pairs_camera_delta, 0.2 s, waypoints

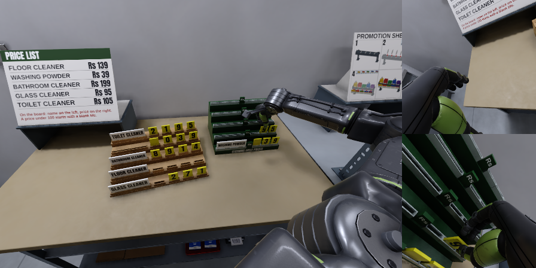R 286 -46 743, 34 65 68, -13 -68 72, 14, tips 15 32 125, 24 61 126, 6 61 126, -10 42 58, -22 41 53. L -475 113 228, 0 77 64, 59 52 -62, 96, tips 15 12 123, 21 -106 124, 4 -106 125, -13 -107 122, -28 -104 102. Base. Head -36 40. Camera 568, 0 -76 -64

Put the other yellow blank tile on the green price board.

R: position x=-56 y=+0 z=-16 rotation rx=+0.0 ry=-0.3 rz=-0.2 grip=+3 thumb thumb_x=+0 thumb_y=-2 thumb_z=+0 index index_x=+0 index_y=+2 index_z=+0 middle middle_x=+0 middle_y=+1 middle_z=+0 ring ring_x=+0 ring_y=-1 ring_z=+5 little little_x=+1 little_y=-1 little_z=+2 | L: position x=+0 y=+0 z=+0 rotation rx=+0.1 ry=+0.0 rz=+0.0 | base forward=+0 left=+0 turn_left=+0.0
